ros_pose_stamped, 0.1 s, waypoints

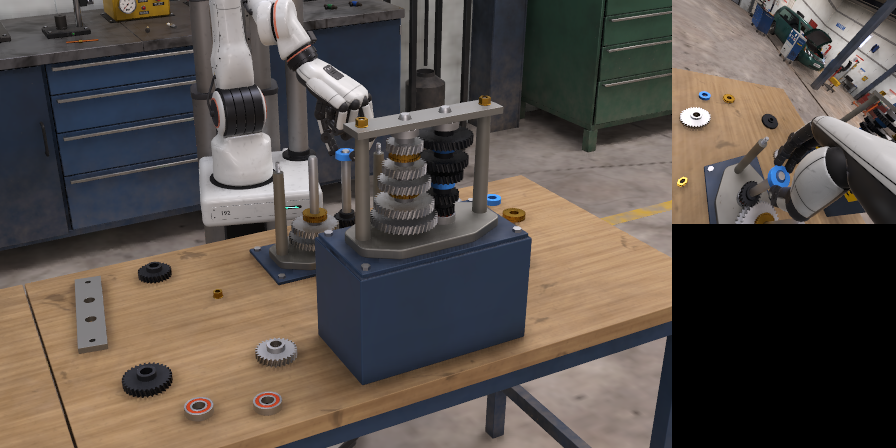R 445 202 1033, 0 0 -100, 55 83 0, 31, tips 21 39 176, 35 91 178, 9 92 177, -14 61 79, -32 59 72. Base. Camera 2159 -73 1676, -90 13 -43, 16 99 -2
pose: {position: {x: 0.4449, y: 0.2018, z: 1.0331}, orientation: {x: 0.289, y: 0.957, z: 0.000, w: 0.002}}
gripper: {position: 0.0306}
thumb: {thumb_x: 0.0213, thumb_y: 0.0393, thumb_z: 0.1762}
index: {index_x: 0.0345, index_y: 0.0906, index_z: 0.1779}
middle: {middle_x: 0.0086, middle_y: 0.0917, middle_z: 0.1774}
ring: {ring_x: -0.0141, ring_y: 0.0612, ring_z: 0.0794}
little: {little_x: -0.0315, little_y: 0.0592, little_z: 0.0721}
base: {forward: 0.0000, left: 0.0000, turn_left: 0.000}

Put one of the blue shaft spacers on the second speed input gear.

pose: {position: {x: 0.4451, y: 0.2016, z: 1.0250}, orientation: {x: 0.289, y: 0.957, z: 0.000, w: 0.002}}
gripper: {position: 0.0163}
thumb: {thumb_x: 0.0247, thumb_y: 0.0684, thumb_z: 0.1671}
index: {index_x: 0.0311, index_y: 0.0761, index_z: 0.1733}
middle: {middle_x: 0.0081, middle_y: 0.0779, middle_z: 0.1724}
ring: {ring_x: -0.0143, ring_y: 0.0616, ring_z: 0.0792}
little: {little_x: -0.0310, little_y: 0.0591, little_z: 0.0720}
base: {forward: 0.0005, left: -0.0001, turn_left: 0.000}
